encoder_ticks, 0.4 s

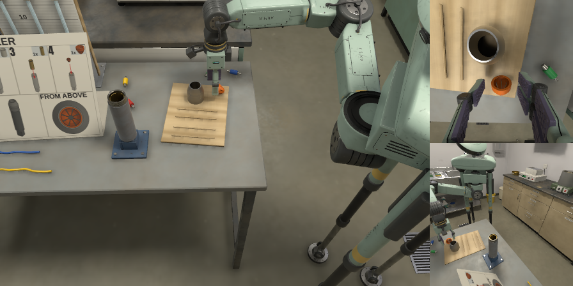R joints 74 106 -86 106 -73 89 4, 674 -158 54, 0 0 -100, 48 -88 0, 57. Torso joints 593. Base. Camera 327 598 859, 24 -54 -81, -90 -43 1
2894,3256,1071,3257,1216,3065,2094,57,593,0,0,2048

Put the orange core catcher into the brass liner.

2894,3244,1055,3264,1199,3052,2091,57,593,0,0,2048
